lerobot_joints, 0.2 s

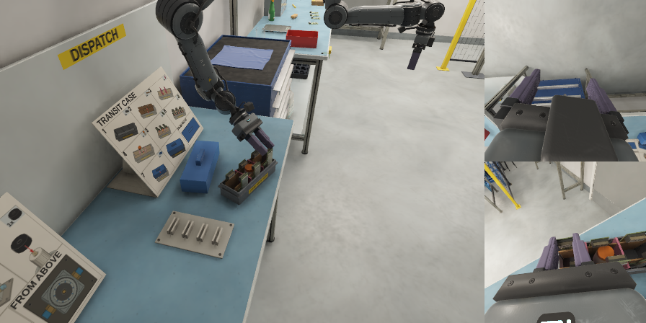R joints -37 50 -61 88 68 -2 -125, 126 -388 107, 83 -11 -54, -13 -99 1, 30. L joints 7 3 13 93 9 -101 -21, 461 363 211, 0 0 -100, 0 -100 0, 94. Torso joints 733. Base. Camera 461 -1116 708, -39 66 -64, 86 50 -1
{"right_j1.pos": -37.4, "right_j2.pos": 49.7, "right_j3.pos": -60.6, "right_j4.pos": 88.3, "right_j5.pos": 67.8, "right_j6.pos": -1.5, "right_j7.pos": -124.9, "right_grip.pos": 32, "left_j1.pos": 7.2, "left_j2.pos": 3.3, "left_j3.pos": 12.6, "left_j4.pos": 92.8, "left_j5.pos": 8.7, "left_j6.pos": -100.6, "left_j7.pos": -21.4, "left_grip.pos": 100, "t1.pos": 733.1, "forward.pos": 0.0, "left.pos": 0.0, "turn_left.pos": 0.0}

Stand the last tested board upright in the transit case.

{"right_j1.pos": -36.8, "right_j2.pos": 48.7, "right_j3.pos": -60.5, "right_j4.pos": 86.6, "right_j5.pos": 67.2, "right_j6.pos": -1.1, "right_j7.pos": -124.3, "right_grip.pos": 26, "left_j1.pos": 7.2, "left_j2.pos": 3.3, "left_j3.pos": 12.6, "left_j4.pos": 92.8, "left_j5.pos": 8.7, "left_j6.pos": -100.6, "left_j7.pos": -21.4, "left_grip.pos": 100, "t1.pos": 733.1, "forward.pos": 0.1, "left.pos": 0.0, "turn_left.pos": 0.0}
